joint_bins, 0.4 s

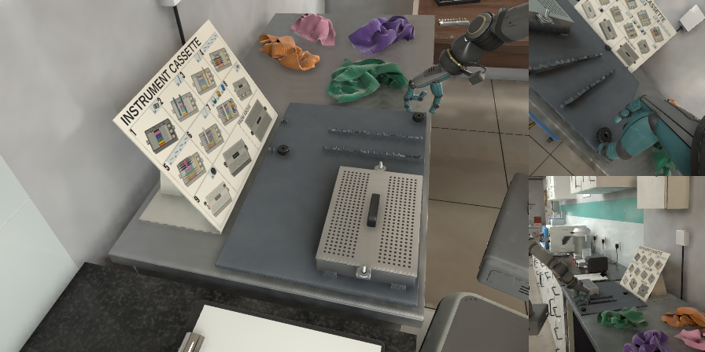R joints -24 -6 -54 126 38 37 -74, 411 -112 46, 0 0 -100, 96 29 0, 26, tips 13 13 105, 13 66 105, 5 37 62. Torso joints 481. Base. Camera 189 779 642, 48 -57 -67, -82 -56 -11

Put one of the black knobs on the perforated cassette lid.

128 128 129 129 128 127 128 82 128 128 128 128 128 128 128 128 128 128 128 128 128
